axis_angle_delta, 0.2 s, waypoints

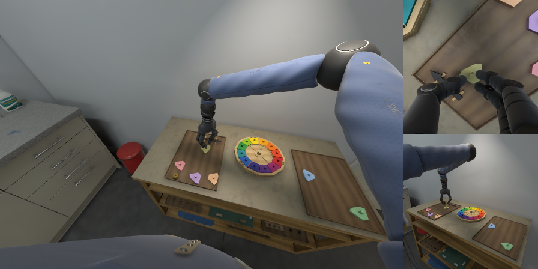R 679 199 73, 0 -1 -100, -78 63 0, 17, tips 0 -20 176, 15 19 178, -15 19 178. Base. Camera 134 28 707, 66 25 -70, 35 -94 0

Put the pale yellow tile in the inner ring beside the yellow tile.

position: -0.1 0.2 -1.1; rotation: 0.06 0.07 -1.00 1.0; gripper: 1.7; thumb: 0.0 -0.1 0.0; index: 0.0 0.0 0.1; middle: 0.0 0.0 0.0
base: 0.0 0.0 0.0
